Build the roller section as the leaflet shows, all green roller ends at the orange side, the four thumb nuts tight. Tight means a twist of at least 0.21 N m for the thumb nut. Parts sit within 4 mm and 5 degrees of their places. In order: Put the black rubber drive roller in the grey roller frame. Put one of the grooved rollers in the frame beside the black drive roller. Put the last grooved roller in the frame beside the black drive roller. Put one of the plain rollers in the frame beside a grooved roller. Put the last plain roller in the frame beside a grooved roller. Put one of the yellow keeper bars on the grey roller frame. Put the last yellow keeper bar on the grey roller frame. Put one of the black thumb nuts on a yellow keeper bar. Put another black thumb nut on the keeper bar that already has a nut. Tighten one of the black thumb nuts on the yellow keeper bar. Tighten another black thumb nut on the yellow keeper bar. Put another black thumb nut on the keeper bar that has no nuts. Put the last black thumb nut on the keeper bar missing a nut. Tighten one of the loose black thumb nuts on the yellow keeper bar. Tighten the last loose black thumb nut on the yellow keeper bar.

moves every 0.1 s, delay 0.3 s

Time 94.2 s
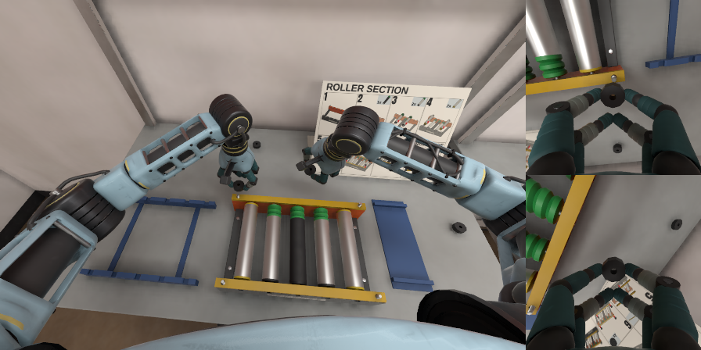C554 R539616342494593535439469573024t519481631i519521631m481507627r481494627e608574284 L484621337500600500403500524024t518519631i519479631m481493626r481507626e424580291

R512502483496452482500
R512502483494452483500
R512501484492452484500
R512501484491452485500
R512502484489451487500
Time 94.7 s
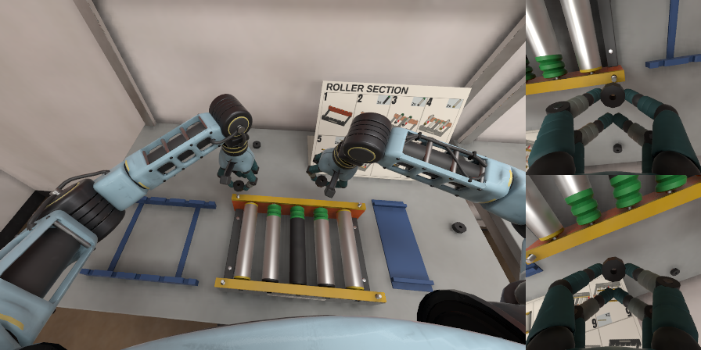C554 R544617335495596529402489519024t519481631i519521631m481507627r481494627e612569281 L484621337500600500403500524024t518519631i519479631m481493626r481507626e424580291

R512502485488451489500
R513502485488451491500
R514502485489451493500
R515502485491450494500
R515503485493449496500
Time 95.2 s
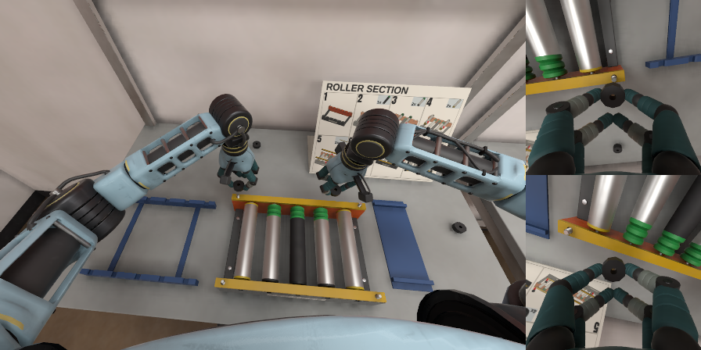C554 R549618329498599513411504455024t519481631i519521631m481507627r481494627e614566281 L484621337500600500403500524024t518519631i519479631m481493626r481507626e424580291

R516503486495449497500
R517504487496450498500
R519505491497457498500
R518506494498466499500
R513504497499478499500
